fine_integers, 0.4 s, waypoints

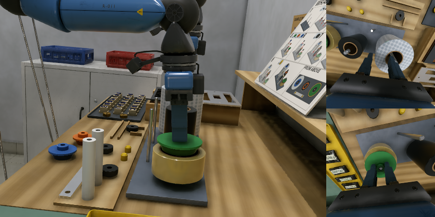R 534 -282 116, 10 0 -99, 0 100 0, 25. L 535 -47 178, 0 3 -100, 0 100 3, 45. Base. Camera 525 -860 303, -5 97 -24, 99 7 8
53414,-28202,11552,-12,30376,61,2499,53506,-4684,17754,-33,-31383,-540,4458,0,0,0

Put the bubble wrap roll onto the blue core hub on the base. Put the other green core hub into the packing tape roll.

53460,-28218,10820,-16,30370,48,0,53484,-4698,17764,-31,-31390,-550,4458,-8,-15,-1
